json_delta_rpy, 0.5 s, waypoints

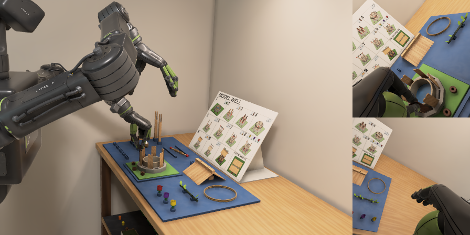R 426 9 393, 0 0 -100, 100 0 0, 96, tips 15 -12 123, 21 106 124, 4 106 125, -13 107 122, -28 104 102. L 423 354 107, 2 -1 -100, -99 14 -3, 0, tips 15 -38 124, 17 -51 125, 7 -44 66, -10 -41 59, -21 -41 54. Base. Camera 330 -1023 601, 16 95 -26, 99 -15 4

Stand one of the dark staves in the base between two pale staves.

{"right": {"position": {"x": 0.2, "y": 0.0, "z": -0.1}, "thumb": {"thumb_x": -0.1, "thumb_y": 0.0, "thumb_z": 0.0}}, "left": {"position": {"x": 2.1, "y": -0.1, "z": -8.3}, "thumb": {"thumb_x": 1.4, "thumb_y": -6.0, "thumb_z": -1.9}, "index": {"index_x": 0.9, "index_y": 6.4, "index_z": -2.6}, "middle": {"middle_x": 0.0, "middle_y": 0.0, "middle_z": -0.1}, "ring": {"ring_x": -0.1, "ring_y": -0.2, "ring_z": -0.2}, "little": {"little_x": 0.3, "little_y": 0.0, "little_z": -0.1}}, "base": {"forward": 0.0, "left": -0.1, "turn_left": 0.0}}
